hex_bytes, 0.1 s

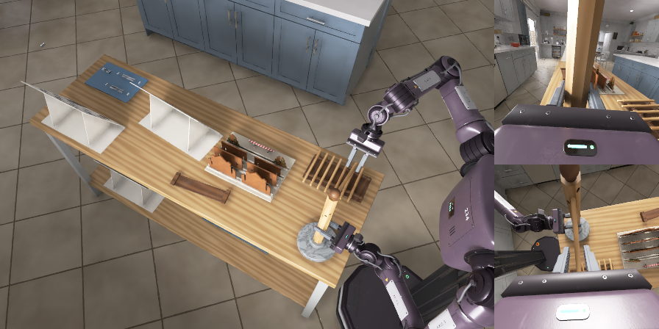R 352 1096 696, -27 88 -39, -82 0 57, 27. L 259 1334 581, -81 -1 59, 59 0 81, 38. Base. Camera 2375, -2 84 54, 100 2 0

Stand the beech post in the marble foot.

6FF805782800800800C1380C805805800800800BF6800800800
